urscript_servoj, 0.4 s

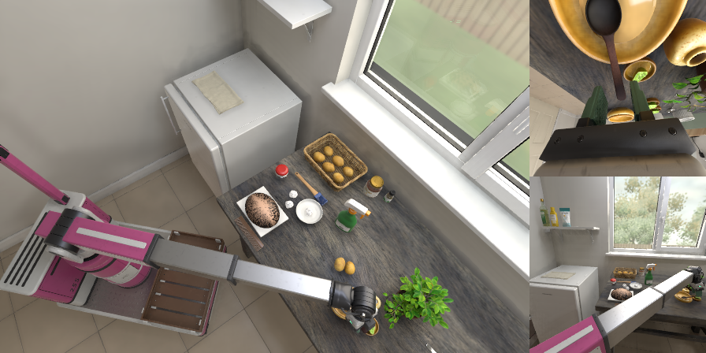R joints 4 97 286 297 -13 -84 -136, 1091 -120 35, 21 -24 -95, 74 67 0, 38. Camera 771 -252 1200, -9 49 -87, 98 18 0
servoj([0.0684, 1.6955, 0.286, 0.297, -0.2264, -1.4617, -2.3731])
rq_move(153)

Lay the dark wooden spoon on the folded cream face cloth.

servoj([0.0731, 1.6755, 0.287, 0.299, -0.2260, -1.4412, -2.3730])
rq_move(178)
